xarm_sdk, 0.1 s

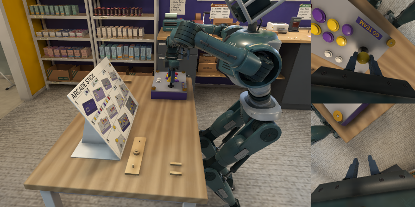R 311 -409 122, 0 0 -100, 92 -38 0, 29. L 396 -55 102, 0 0 -100, -38 92 0, 33. Base. Camera 373 1076 572, 9 -87 -49, -100 -10 0
right.set_servo_cartesian([311.3, -409.0, 121.8, 179.8, 0.0, 67.4])
right.set_gripper_position(225)
left.set_servo_cartesian([396.4, -54.8, 101.5, 180.0, 0.0, -157.6])
left.set_gripper_position(254)
base.move(0.0, 0.0, 0.0)

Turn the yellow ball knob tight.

left.set_servo_cartesian([396.4, -54.8, 100.5, 180.0, 0.0, -185.2])
left.set_gripper_position(0)
base.move(0.0, -0.2, 0.0)
